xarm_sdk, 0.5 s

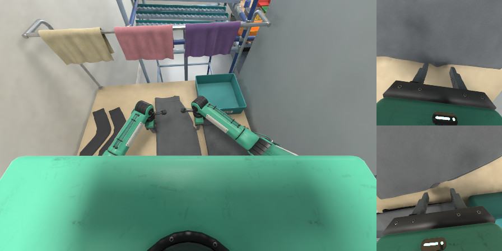R 520 -61 41, -5 0 -100, 100 8 -5, 56. L 497 225 46, 0 0 -100, -100 -8 0, 56. Base. Head 0 62. Camera 120 1 786, 47 0 -88, 0 -100 0
right.set_servo_cartesian([520.4, -60.6, 40.7, -177.1, -0.2, 94.9])
right.set_gripper_position(435)
left.set_servo_cartesian([497.2, 224.9, 45.9, -179.9, -0.2, -85.3])
left.set_gripper_position(435)
base.move(0.0, 0.0, 0.0)
head.move(0.0, 62.0)

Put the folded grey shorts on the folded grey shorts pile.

right.set_servo_cartesian([524.4, -53.1, 21.9, -176.4, -0.3, 94.9])
left.set_servo_cartesian([501.4, 223.4, 32.3, -179.9, -0.2, -85.3])
head.move(-0.1, 62.0)
